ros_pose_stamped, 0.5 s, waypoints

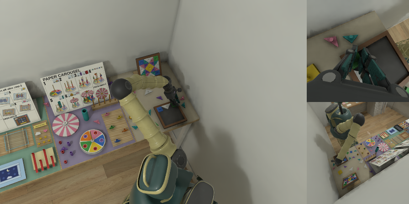R 258 -694 849, -50 -7 -86, -14 99 1, 15. Base. Camera 63 311 2452, 18 -49 -85, -87 -49 10
pose: {position: {x: 0.2578, y: -0.6936, z: 0.8494}, orientation: {x: 0.070, y: -0.963, z: 0.016, w: 0.260}}
gripper: {position: 0.0151}
base: {forward: 0.0000, left: 0.0000, turn_left: 0.000}

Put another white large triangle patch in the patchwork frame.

pose: {position: {x: 0.2592, y: -0.6936, z: 0.8596}, orientation: {x: 0.068, y: -0.963, z: 0.015, w: 0.260}}
gripper: {position: 0.0195}
base: {forward: 0.0002, left: 0.0000, turn_left: 0.000}
